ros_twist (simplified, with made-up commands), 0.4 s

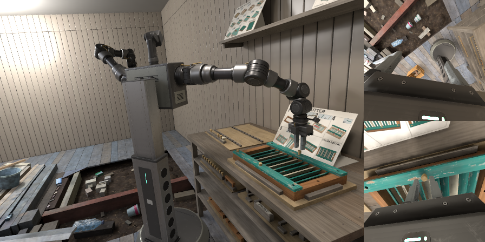R 140 -818 117, -1 0 -100, -64 -77 0, 26. L 335 493 467, 0 0 -100, 0 -100 0, 110. Base. Camera -1005 -881 560, 80 54 -24, 54 -84 -11

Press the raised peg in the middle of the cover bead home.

right_twist: {linear: {x: 0.000, y: 0.000, z: 0.000}, angular: {x: 0.00, y: 0.00, z: 0.00}}
right_gripper: {position: 0.000}
left_twist: {linear: {x: 0.000, y: 0.000, z: 0.000}, angular: {x: 0.00, y: 0.00, z: 0.00}}
left_gripper: {position: 0.110}
cmd_vel: {linear: {x: 0.000, y: 0.000}, angular: {z: 0.000}}
